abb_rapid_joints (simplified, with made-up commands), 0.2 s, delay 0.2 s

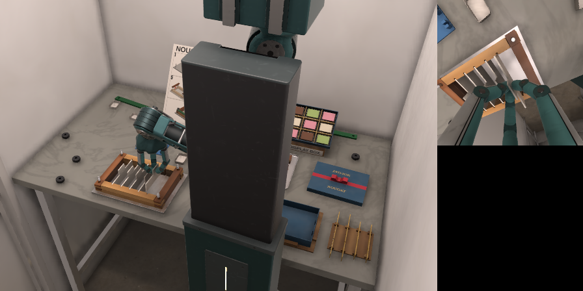R joints -103 4 111 -38 -97 -121, 67 345 94, 0 1 -100, -84 -55 0, 1, tips 0 -7 153, 10 6 153, -7 4 152. Torso joints 796. Base. Camera -785 -247 1012, 71 31 -63, 40 -92 0
MoveAbsJ [-103.2,4.5,111.1,-37.5,-97.3,-120.8], v10, fine, tool0;
g_MoveTo 0.9;
Set_thumb [0.0,-6.7,152.6];
Set_index [10.1,5.8,152.7];
Set_middle [-6.9,4.0,151.9];
Set_torso [796.0];
Set_base [0.0,0.0,0.0];

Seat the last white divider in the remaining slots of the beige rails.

MoveAbsJ [-103.5,5.8,108.3,-38.0,-97.4,-121.9], v60, fine, tool0;
g_MoveTo 0.0;
Set_thumb [0.0,-0.4,149.0];
Set_index [0.2,-0.1,146.9];
Set_middle [0.8,-0.9,147.2];
Set_base [-0.1,0.0,0.0];
